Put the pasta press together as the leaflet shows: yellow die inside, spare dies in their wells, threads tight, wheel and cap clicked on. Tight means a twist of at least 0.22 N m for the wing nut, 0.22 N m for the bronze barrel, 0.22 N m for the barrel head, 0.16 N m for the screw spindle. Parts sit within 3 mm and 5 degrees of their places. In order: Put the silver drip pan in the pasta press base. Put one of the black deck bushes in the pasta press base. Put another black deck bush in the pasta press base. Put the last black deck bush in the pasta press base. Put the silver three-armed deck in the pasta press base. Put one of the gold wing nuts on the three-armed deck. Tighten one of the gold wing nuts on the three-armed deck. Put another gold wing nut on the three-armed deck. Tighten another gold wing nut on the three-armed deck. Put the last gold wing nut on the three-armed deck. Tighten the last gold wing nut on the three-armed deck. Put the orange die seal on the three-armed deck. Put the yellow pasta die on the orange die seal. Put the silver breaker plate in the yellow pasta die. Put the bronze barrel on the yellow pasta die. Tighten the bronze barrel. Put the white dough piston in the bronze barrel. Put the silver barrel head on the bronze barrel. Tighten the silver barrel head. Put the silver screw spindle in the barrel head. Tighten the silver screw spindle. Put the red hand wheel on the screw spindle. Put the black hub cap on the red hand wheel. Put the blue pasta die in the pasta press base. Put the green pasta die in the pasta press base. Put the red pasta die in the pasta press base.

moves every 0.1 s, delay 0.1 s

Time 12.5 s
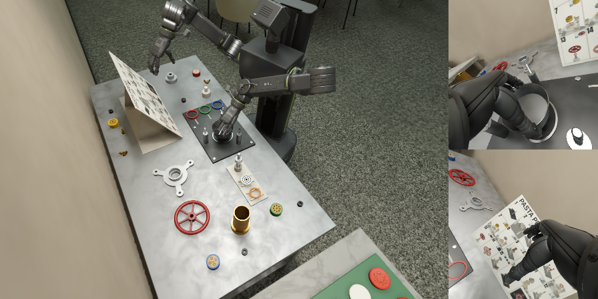C554 R438660473501600500436500423081t513490603i518589604m503589605r489590602l476588586e454644562 L497714438471596502550514586081t512512601i518413605m503412605r490415603l477415587e586644432

L502515501
L502512500t500495501
L501507500
hold
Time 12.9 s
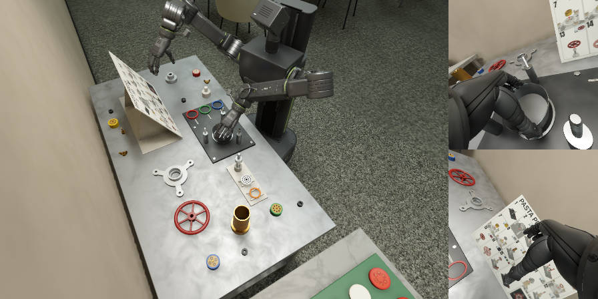C554 R438660473501600500436500423081t513490603i518589604m503589605r489590602l476588586e454644562 L497719438469595502550515586081t512512601i518413605m503412605r490415603l477415587e584648430

hold
hold
L501499501500500501500
L501500500500500502500
L501502500500500503500
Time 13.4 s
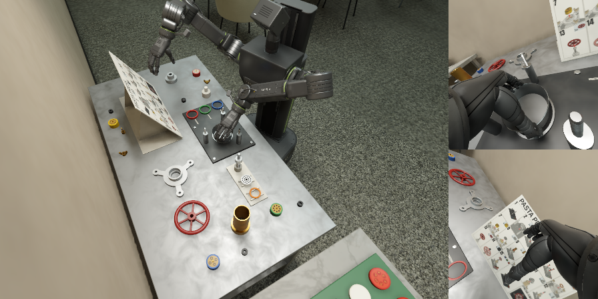C554 R438660473501600499436500423081t513490603i518589604m503589605r489590602l476588586e454644562 L497720438469595502549515586081t513512601i518413605m503412605r490415603l477415587e584648429

L500503500499500503500
L500504500499500503500
L501499500500500500500
L500498500500500500500
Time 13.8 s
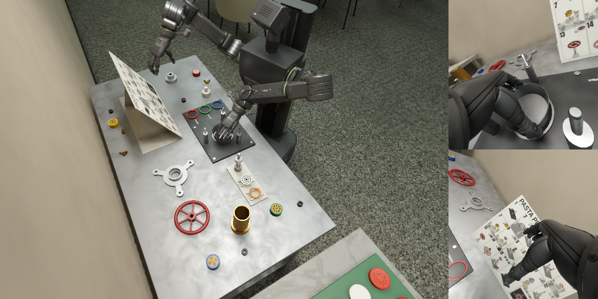C554 R438660473500600499436500423081t513490603i518589604m503589605r489590602l476588586e454644562 L497720438466594501549517585081t513512601i518413605m503413605r490416603l477415587e584649428

Lr500503501
L500499500
hold
Lt499493502i499506501m501508502l500501501
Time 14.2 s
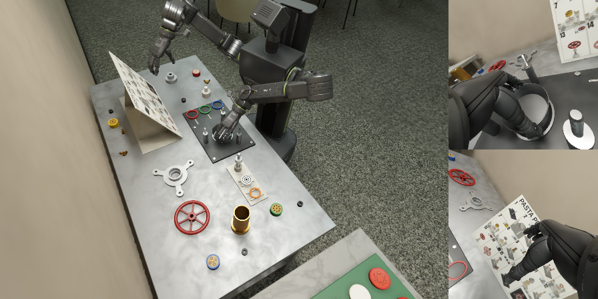C554 R438660473501600500436500423081t513490603i518589604m503589605r489590602l476588586e454644562 L496720438466594501549517586081t513512601i518413605m503412605r489416603l477415587e584649429

Lt498489503r501502500l500503502
L501499500500500501500
hold
L500501499m501510501r501504501
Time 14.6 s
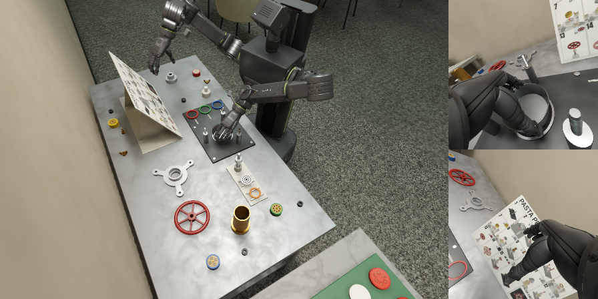C554 R438660473500600499436500423081t513490603i518589604m503589605r489590602l476588586e454644562 L497719438466594501549517585081t513512602i518414605m503411606r489414603l477418589e584649429

hold
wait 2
Lt496490502
hold
hold
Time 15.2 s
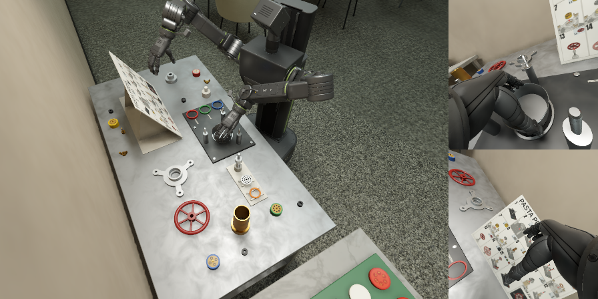C554 R438660473500600499436500423081t513490603i518589604m503589605r489590602l476588586e454644561 L497719438465594501549517585081t513512602i518414605m503411606r489414603l477418589e585649428

hold
L500501500t500485503i499512502m500506500r501500500
L501501501
hold
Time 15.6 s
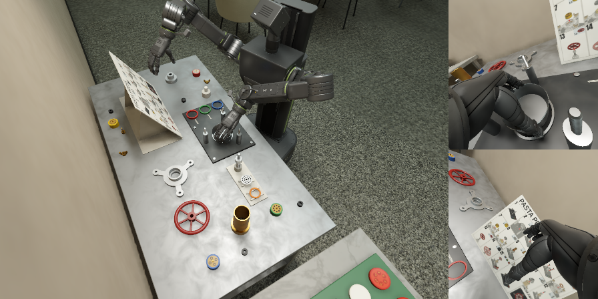C554 R438660473500600499436500423081t513490603i518589604m503589605r489590602l476588586e454644561 L497719438465594501549518585081t513513602i518416606m503411606r489413603l477418589e585649428

L501501500
hold
hold
L501501500
L501500500
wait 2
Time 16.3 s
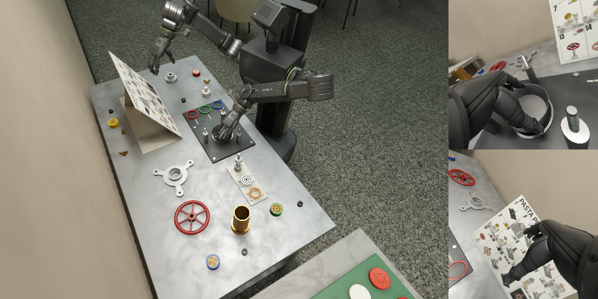C554 R438660473501600499436500423081t513490603i518589604m503589605r489590602l476588586e454644561 L497719439465594501549518585081t515511603i518421607m502408606r489412603l477418589e585649428

L501501500
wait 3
L501500500
hold
hold
L500500499r501502500
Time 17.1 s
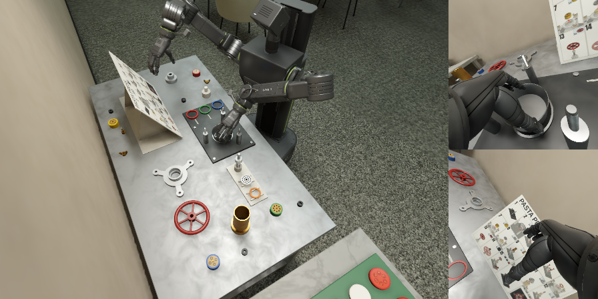C554 R438660473501600499436500423081t513490603i518589604m503589605r489590602l476588586e454644562 L497719439465594501549517585080t515510603i517427608m502408605r489411602l477418589e585649428

L500500500
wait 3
Lt498492501i500496499m501509501l500499500
L501500501t498494501i501495499
L501500502t498496501i501494499m501508501
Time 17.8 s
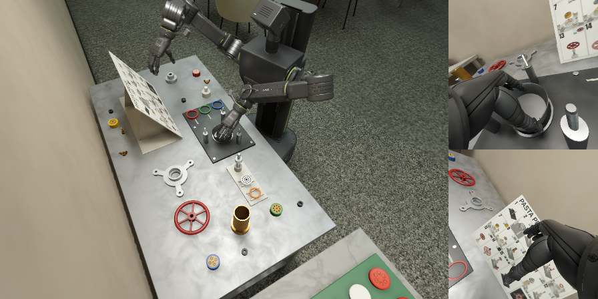C554 R438660473501600499436500423081t513490603i518589604m503589605r489590602l476588586e454644561 L497719439466594501549517586078t514508603i517429608m503407605r489410602l476417589e585649428

L501500503t498497500l500501500
L501500503i500494498
L501500503t499497500m500507501l500501500
Ll500499500
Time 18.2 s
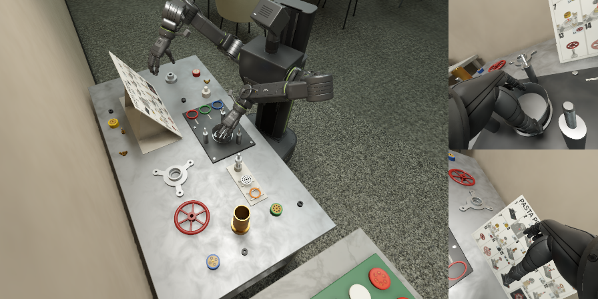C554 R438660473501600500436500423081t513490603i518589604m503589605r489590602l476588586e454644562 L497720440465594501549517586079t514509603i517427608m503408605r489411602l477420590e584649428

L501500501
Lt498498500
L501501500i500495499
hold
